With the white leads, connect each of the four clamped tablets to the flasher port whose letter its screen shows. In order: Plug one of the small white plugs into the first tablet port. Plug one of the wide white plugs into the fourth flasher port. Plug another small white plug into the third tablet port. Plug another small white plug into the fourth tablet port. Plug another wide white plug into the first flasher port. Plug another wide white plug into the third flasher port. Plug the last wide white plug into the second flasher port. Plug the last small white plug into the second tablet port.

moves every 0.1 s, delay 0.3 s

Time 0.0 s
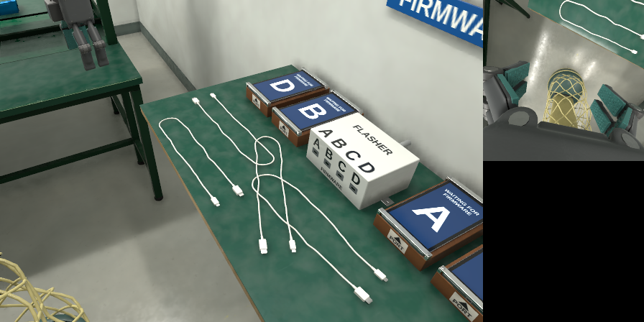C542 R414599446500600500557500418112e417455362

hold
B505500502
B517500507
B532500514
B545501519
B551501522
B549501520
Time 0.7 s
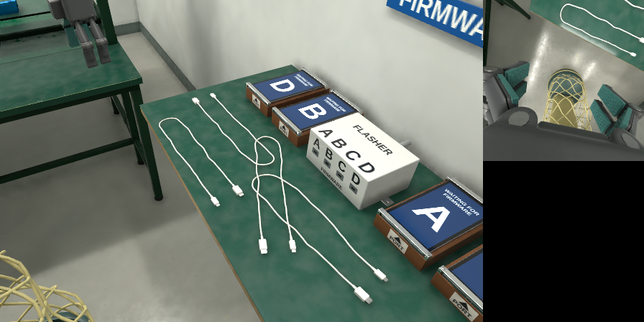C542 R415598449500600501558500418112e419455365

B541501517
B528500511
B513500504
hold
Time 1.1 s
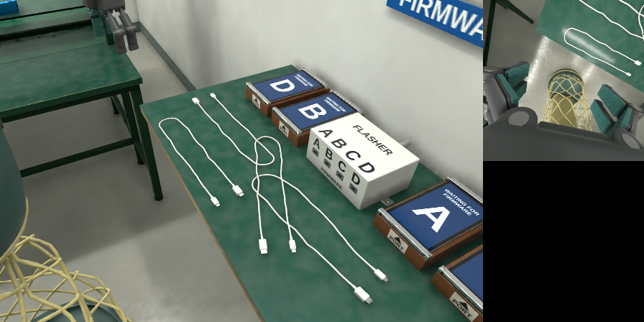C542 R426599467500600500563500422112e434455382

hold
hold
hold
R509506508500497500460
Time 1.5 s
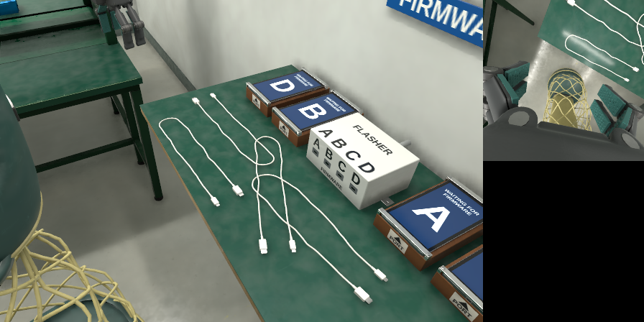C542 R428599471500600500564500423112e439455388

R518510515500492500460
R530518525500485500460
R539524533500479500460
R543526535500474500460e548537523
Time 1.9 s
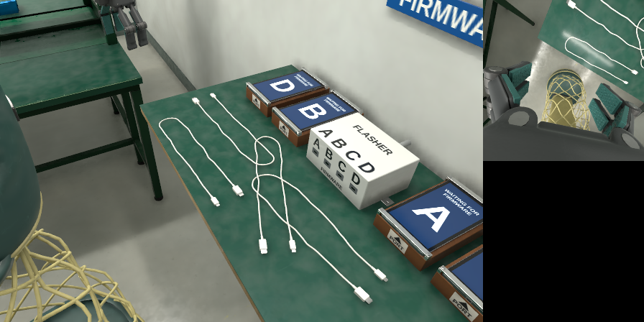C542 R430600473500600500566500425099e440456389

R544526535501470500473e552542521
R544525535501468500500e550544519
R543525537501466499500e545547518
R542527538501465499500
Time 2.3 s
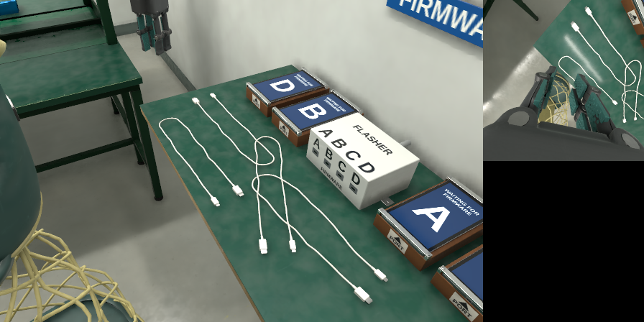C542 R447610486499600499587500451028e457468398

R541530536501465499500
R540533533501467499500
R536537530501470500500
R529543525501474500500e523554515
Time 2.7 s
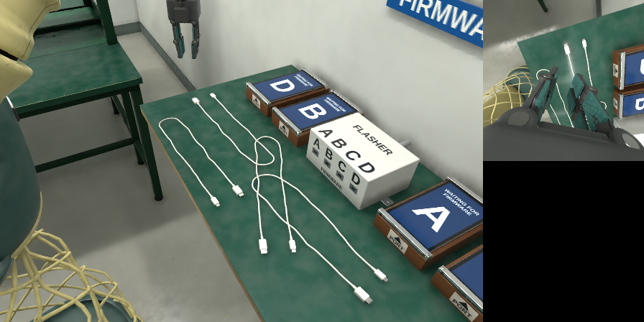C542 R465621502499600499600501500027e477489405

R523546520501478499500e516551516
R513540513501486499500e507537513
R505529506501493499500e502523509
R500515502
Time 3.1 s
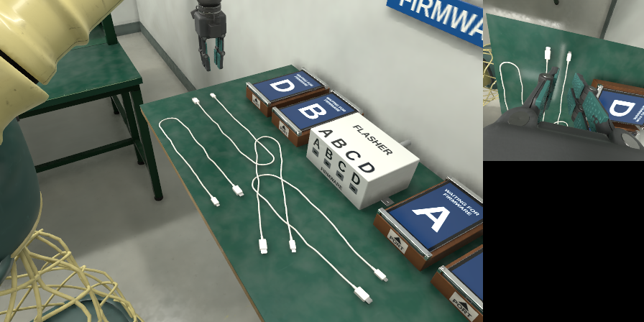C542 R480638513499600499591502540027e489513412

R500506501
hold
hold
R500499499
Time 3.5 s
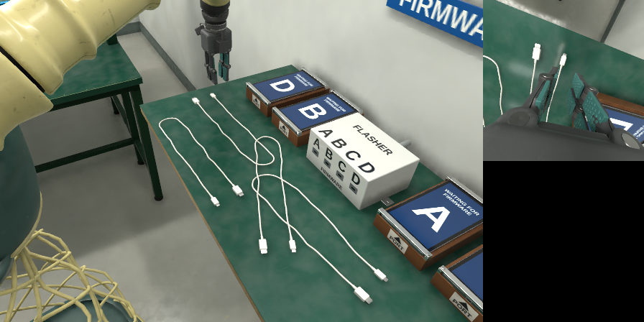C542 R483649516500600499587501549027e492525416

hold
hold
hold
R497510501
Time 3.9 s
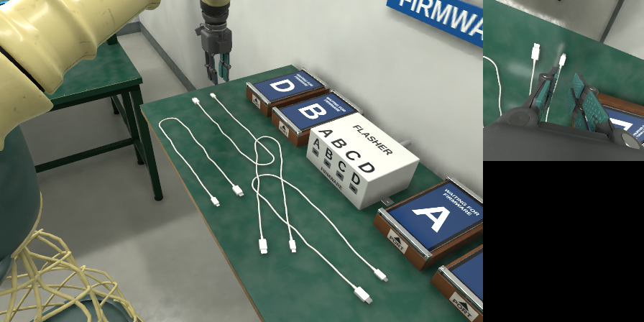C542 R483649516500600500587500549027e492524416

R494520501
R493530500500499500500
R494533500
R495529500
R498522500e501516504
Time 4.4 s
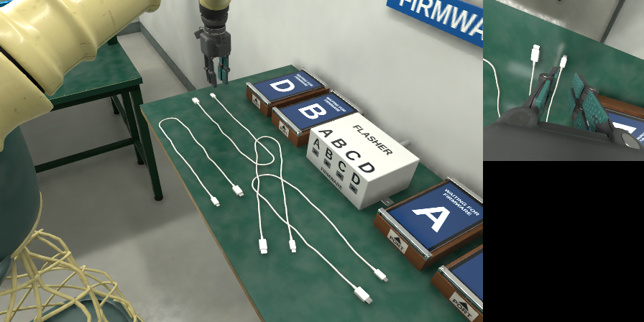C542 R482653516500600500587500549027e491527418

R500511500
hold
hold
hold
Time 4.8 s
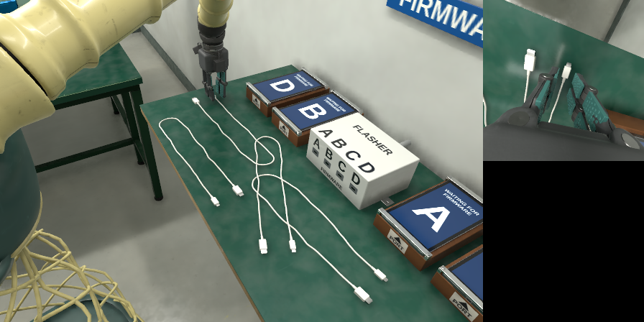C542 R480665516500600500587500550027e490535421

hold
R500502499
R500504499
R500505500
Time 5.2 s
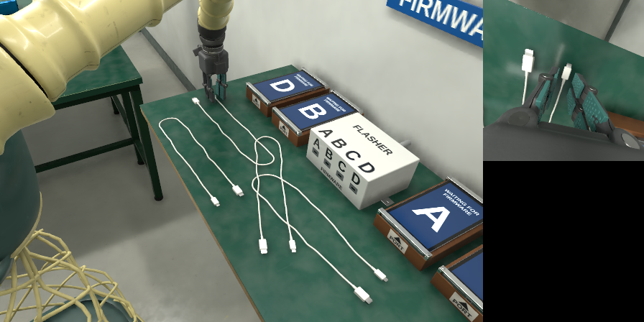C542 R480666516500600500587500550027e490535421

R500505500
R500500500
hold
hold
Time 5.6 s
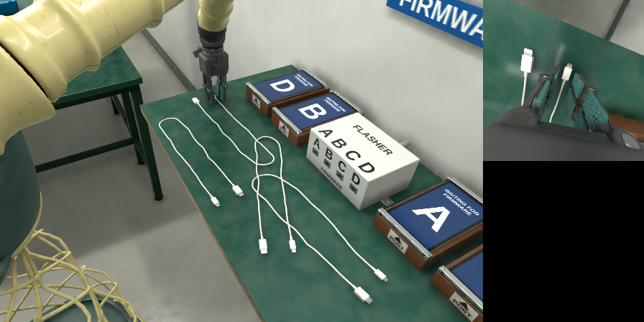C542 R480668516500600500587500550027e490536421

hold
hold
hold
R500500500500500500473
hold
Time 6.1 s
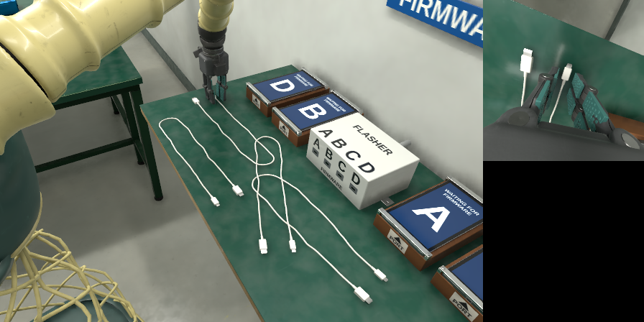C542 R480668516500600500587500550027e490536421

hold
hold
hold
hold
R500488499500504500500
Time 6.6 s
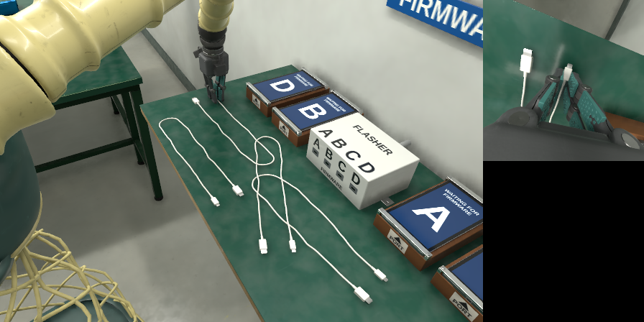C542 R480668516500600500587500550012e490536421

R501477498500510500500
R502470494500521500500
R502473488500530500500
R503479484501535500500e495468491
R504486481500536500500
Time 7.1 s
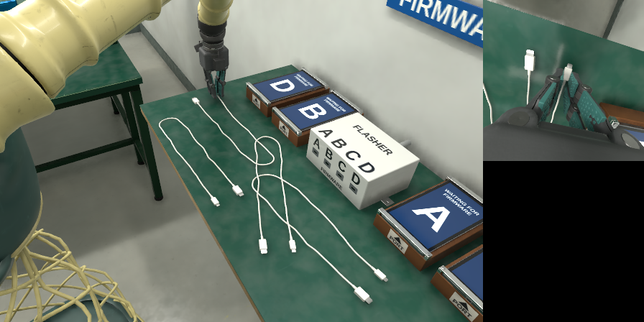C542 R480661515500600500592500540012e490532420

R505491479500537501500
R505495477500537501500
R505498477500537500500
R506500477500537499500
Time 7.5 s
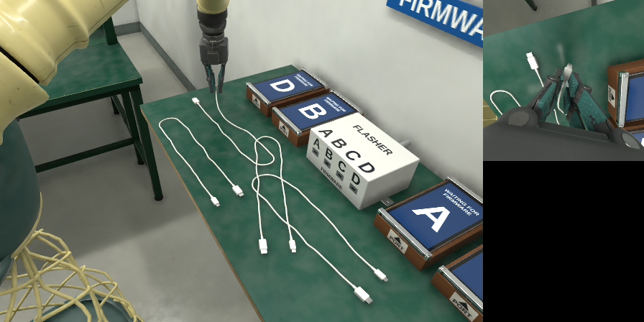C542 R482653508500600501599500489012e487518417

R509501477500538499500e485481499
R514502478500537500500e490486499
R522505485500531500500e496496500
R529508493500524500500
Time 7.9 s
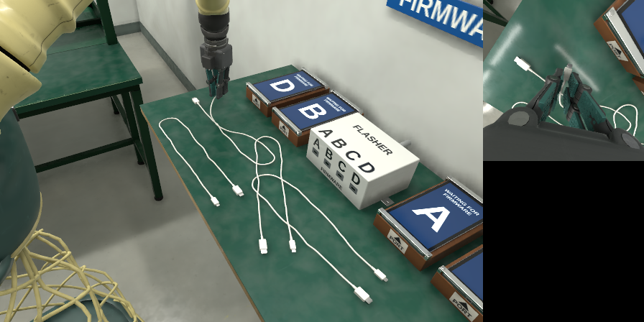C542 R484653498501600502579500438012e480507416

R527510502500514500500
R521508507
R511504505
R504501502
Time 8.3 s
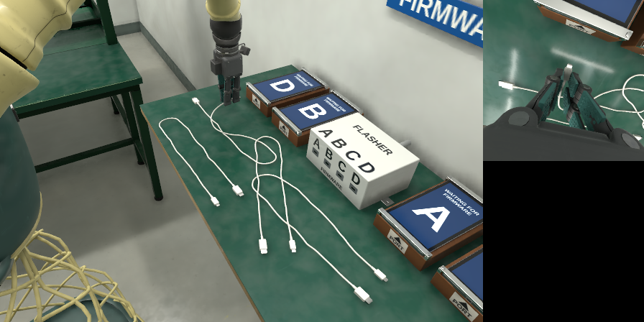C542 R494655492502600501546500411012e479505416

hold
R500500500
hold
hold
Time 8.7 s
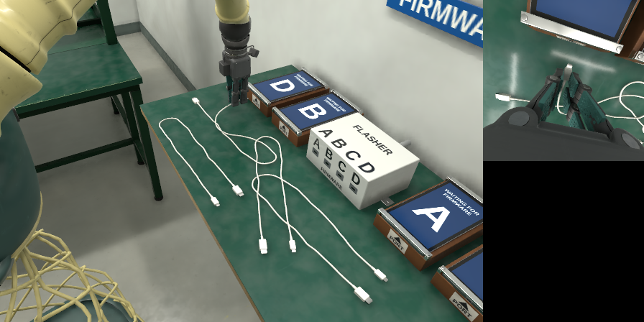C542 R498657494502600501545500411012e481508416

hold
R504501506500499500500
R509502511
R513502512
R513501509
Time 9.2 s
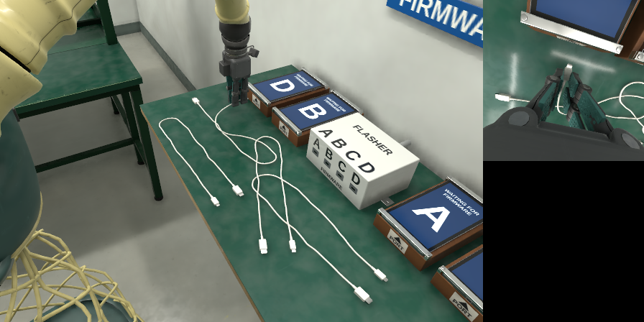C542 R498657494502600501545500411012e481509417

R509499505
R505499503
R504500502
R505500503
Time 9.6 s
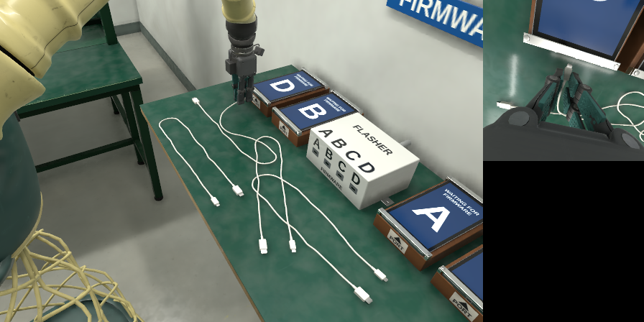C542 R503658499502600501546500411012e483513417

R505500502
R505500503
R507501504
R508501504
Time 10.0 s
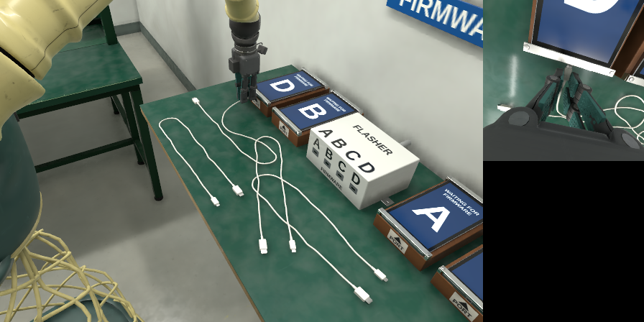C542 R505658500502600501546500411012e484514417

R507501504
hold
hold
R502501501
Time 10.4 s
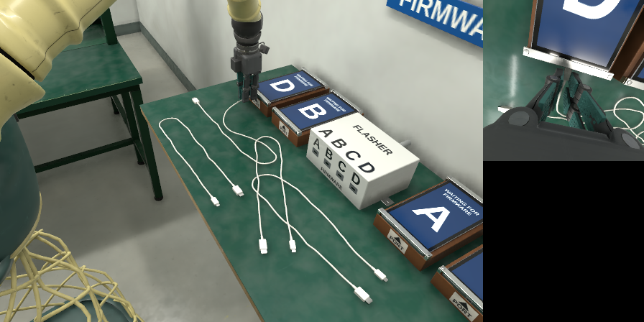C542 R506657500501600501546500411012e485515417

R499501499
hold
R499501499
hold
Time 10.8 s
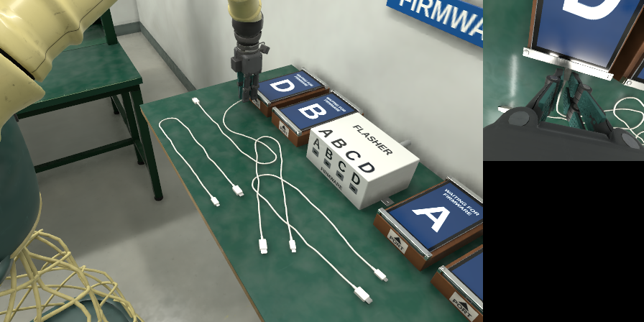C542 R506657500501600501546500411012e485515417

hold
R499501499499500500518
hold
hold
hold
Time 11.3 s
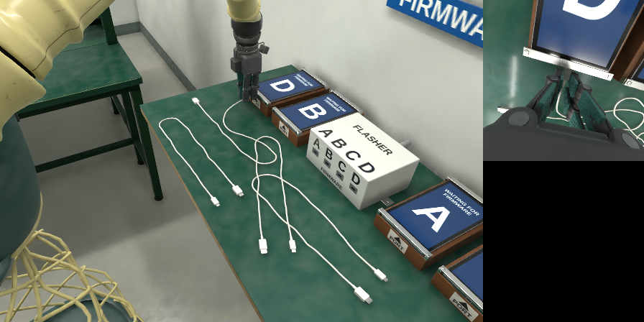C542 R506658500502600502546500411012e484514417

R496490498
R490475494e497477490
R479468493500491500500
R466474495500476500500
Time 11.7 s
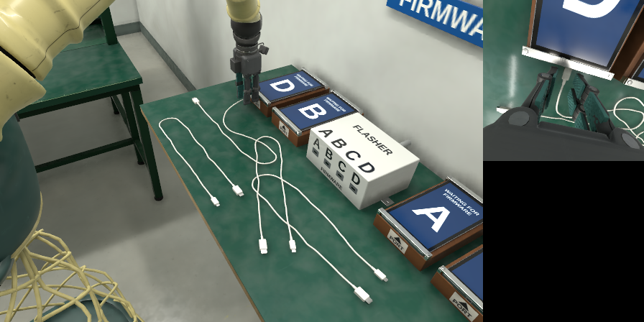C542 R506658500502600501546500411030e484515418

R460487500499464501500
R463496505499460501500
R468501508499459501500e509509499
R470503509499459501500e511515501
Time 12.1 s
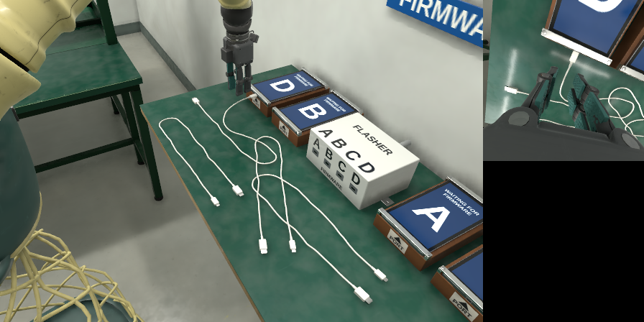C542 R498647498502600502560500420030e482504414

R471505510499459501500e509516503
R471508510499460500500e506517505
R470512510500460500500
R470518510500460500500
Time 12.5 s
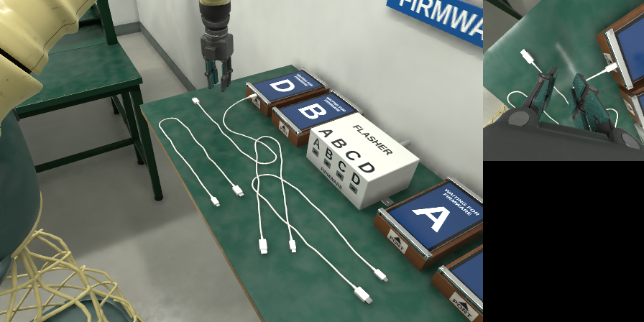C542 R483647501501600501595500468030e484507413

R476523509500467500500
R485527506500477500500
R493522502500487500500
R498511500
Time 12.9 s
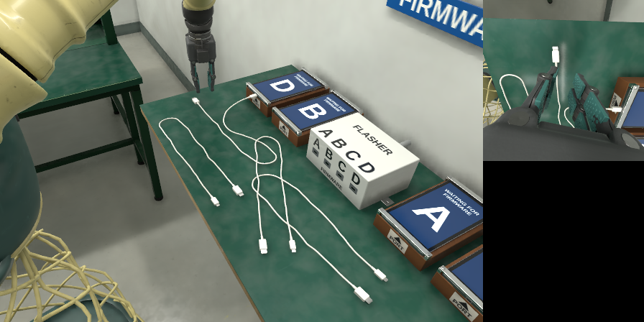C542 R471652506500600500596500528030e486515416

R499503500
hold
hold
hold
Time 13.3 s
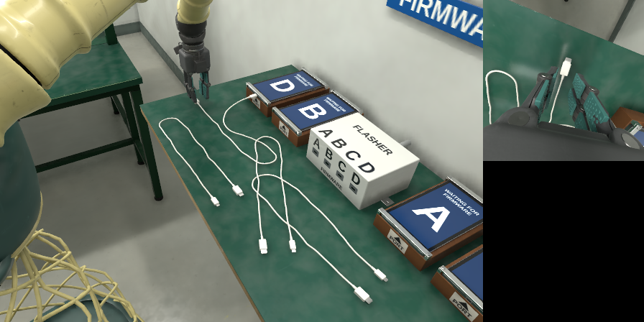C542 R467661507500600500587500549030e486522420

hold
R498509501e503510502
R497517502500499501500e502516505
R498518502e499513506
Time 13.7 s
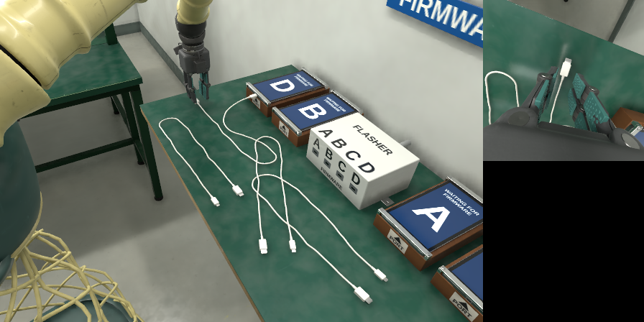C542 R466661507500600500587500549030e486522420

R500512502e499509504
R500506500e500505502
Re500502501
hold
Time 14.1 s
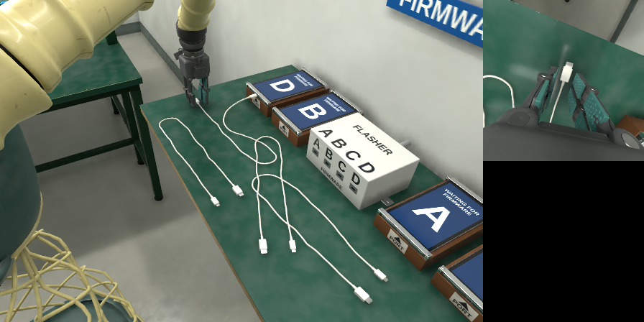C542 R466666508499600500587501549030e486527422

R500501500500500500470
hold
hold
R500500500
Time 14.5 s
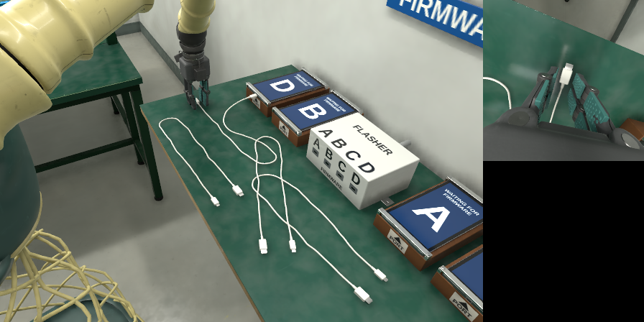C542 R466668508500600500587500550030e486528422

hold
hold
R501486499500501500500
R503472495500503500500
R512464482500507500500e509467479
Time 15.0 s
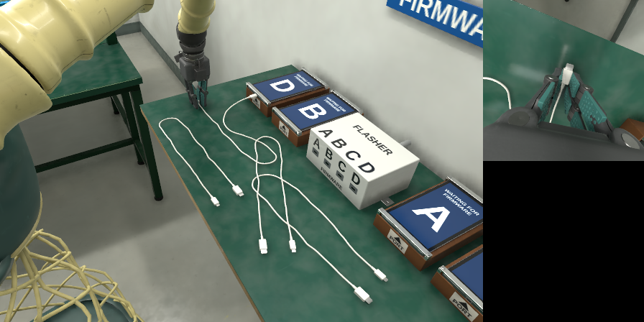C542 R466668508500600500587500550015e486528422

R521465467499511500500e515464471
R531475456500515500500e519465465
R535489449500517501500
R537498446499519501500
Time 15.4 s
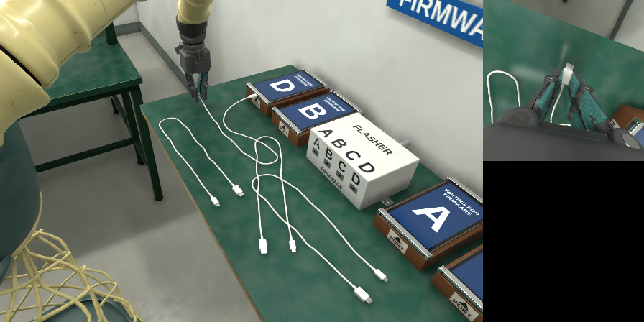C542 R468658505500600500589500545015e487520418

R537500446499521500500
R536501446499522500500e512478470
R536500446500523500500e513480469
R537500446500524500500e511481470
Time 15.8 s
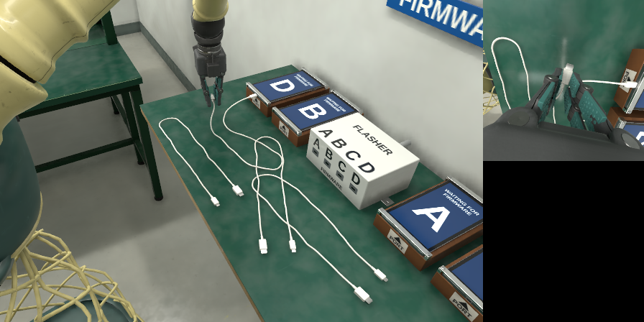C542 R482652484499600501598500522015e495506403

R538501447500524500500e508483472
R537501448499524500500e508485473
R538501448499525499500e508487473
R538501447500524499500e508488473
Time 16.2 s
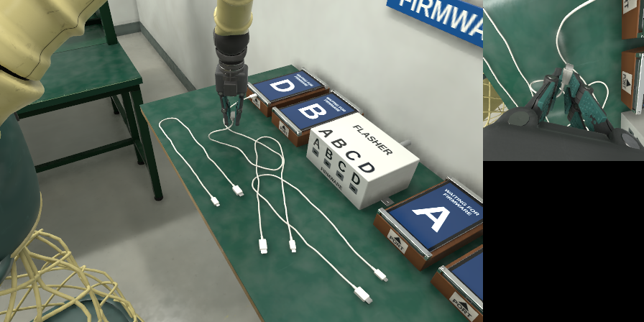C542 R497652461500600502599500488015e499497389

R537501446500523500500e508490472
R536500446499523500500e508490472
R535499446499522499500e508491471
R535499447500521499500
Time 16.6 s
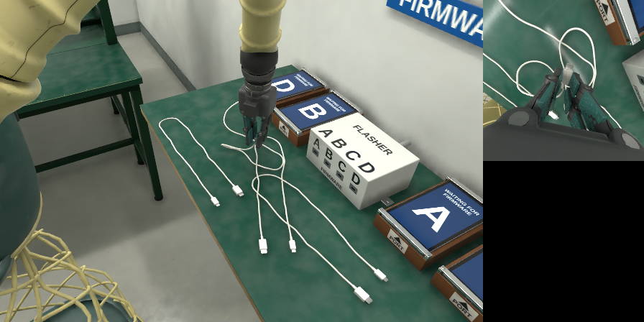C542 R513653437501600502588500453015e503491377

R536501448500519499500
R538502449499517500500
R540503453499516500500
R545507467500513499500e518512471
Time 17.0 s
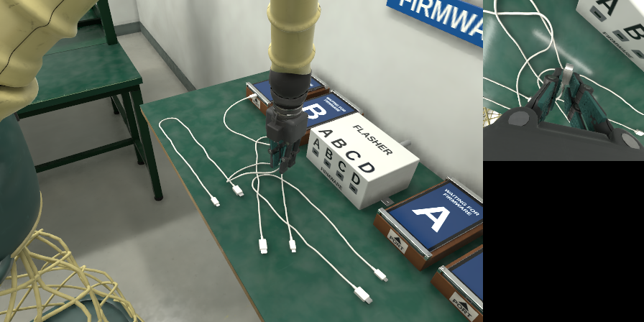C542 R528653414501600502568501427015e507487363

R545510484500508499500e519520480
R538511499499504499500e516521491
R525508508e510516501
R512503508e504508505
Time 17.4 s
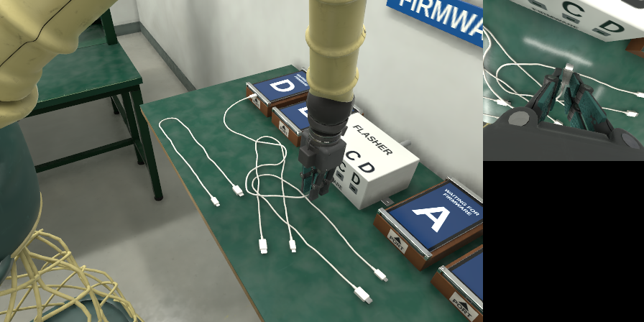C542 R545654394502600502549501413015e514489348

Re501502503
hold
R500499501
hold
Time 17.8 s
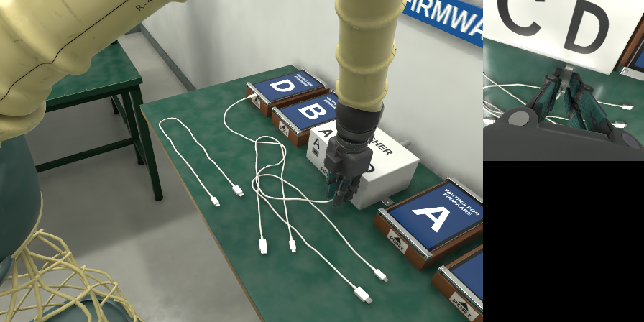C542 R557658395502600501546500411015e519497346

hold
R499499501
hold
hold
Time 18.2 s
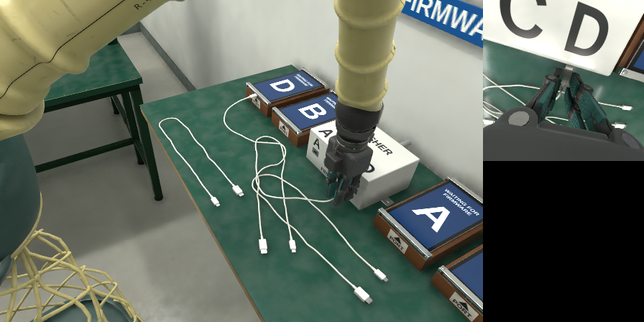C542 R557658395502600501546500411015e519496346

hold
R501499502
R502499504
R503499505
R504500504
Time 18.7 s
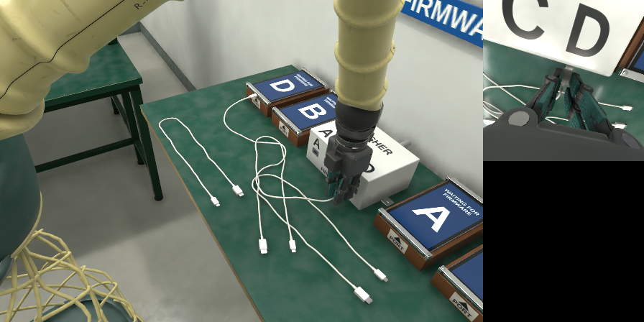C542 R557658395502600501546500411015e519496346

R505500503
R507500504
R510500505
R512500506
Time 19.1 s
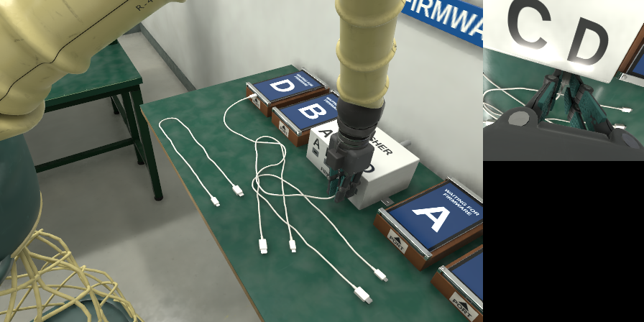C542 R558658397502600501546500411015e519497346

R512500506
hold
hold
hold
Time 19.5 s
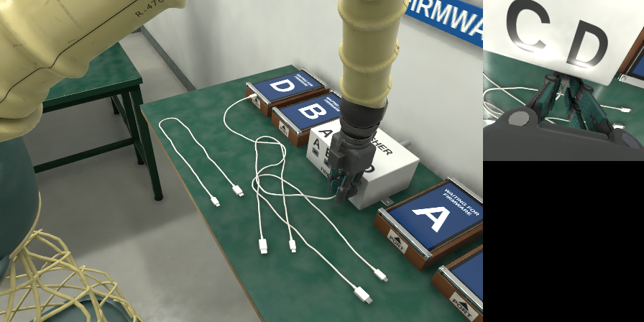C542 R559657397500600500547500412016e520499345

hold
R505497504
R506497505
hold
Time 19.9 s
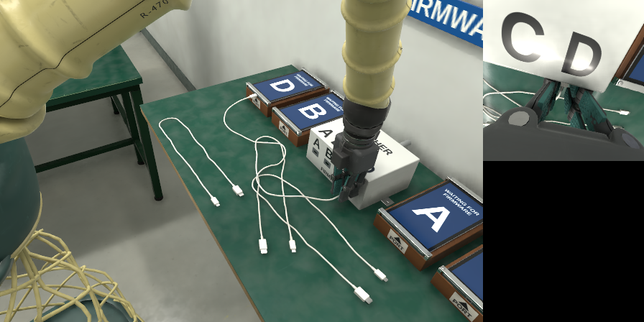C542 R561658398501600500546500411015e520499346

hold
R499498501
R494498498
R489498495501500499500
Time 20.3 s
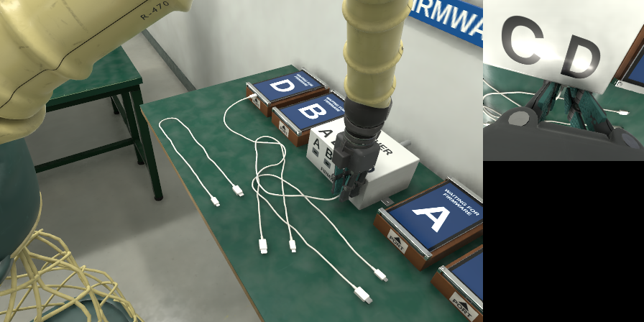C542 R561658398501600500546500411015e521500346

R484498493
R487497495
hold
R500501500
